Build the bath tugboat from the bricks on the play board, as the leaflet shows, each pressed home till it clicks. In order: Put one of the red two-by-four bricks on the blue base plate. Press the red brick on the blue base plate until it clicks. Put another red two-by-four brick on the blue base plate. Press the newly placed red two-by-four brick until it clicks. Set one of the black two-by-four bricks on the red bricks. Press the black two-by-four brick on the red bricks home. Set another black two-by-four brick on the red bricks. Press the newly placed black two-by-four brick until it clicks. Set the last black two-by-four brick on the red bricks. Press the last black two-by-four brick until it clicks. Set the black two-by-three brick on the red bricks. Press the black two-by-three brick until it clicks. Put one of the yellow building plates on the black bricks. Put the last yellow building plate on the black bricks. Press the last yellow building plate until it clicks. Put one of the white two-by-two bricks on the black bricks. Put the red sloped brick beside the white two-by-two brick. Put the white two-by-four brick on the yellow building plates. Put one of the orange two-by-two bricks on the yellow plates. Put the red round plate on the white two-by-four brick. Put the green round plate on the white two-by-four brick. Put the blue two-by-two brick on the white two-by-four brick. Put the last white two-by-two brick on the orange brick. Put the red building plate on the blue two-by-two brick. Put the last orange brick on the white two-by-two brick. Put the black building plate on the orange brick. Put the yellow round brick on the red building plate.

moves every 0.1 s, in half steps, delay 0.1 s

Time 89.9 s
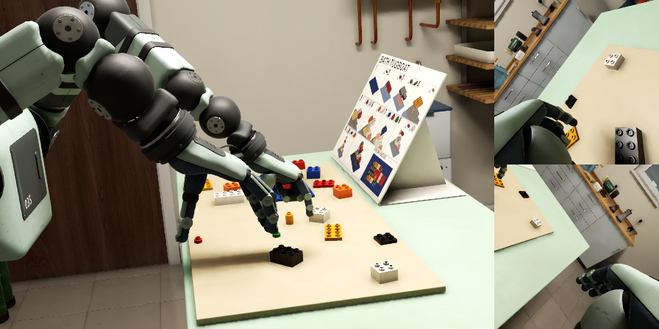C515 R490570434500600500597500524080t513490603i518589604m503589605r489590602e409537404 L509601524500600500400500490048t513502604i512419605m505463562r492466555e435513557

L499524478e525528495
L499514494
hold
hold
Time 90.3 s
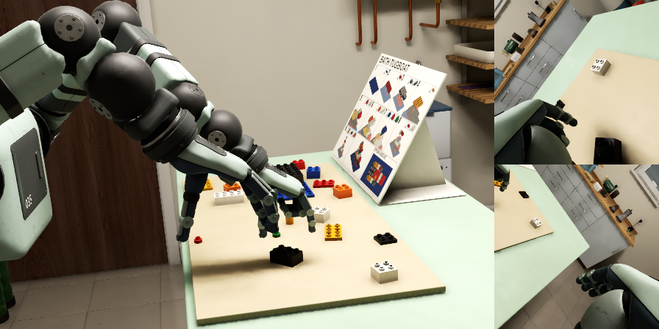C515 R490570434500600500597500524080t513490603i518589604m503589605r489590602e409537404 L509605519500600500400500491048t513502604i512419605m505463562r492466555e440518555

hold
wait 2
L499498505
hold
hold
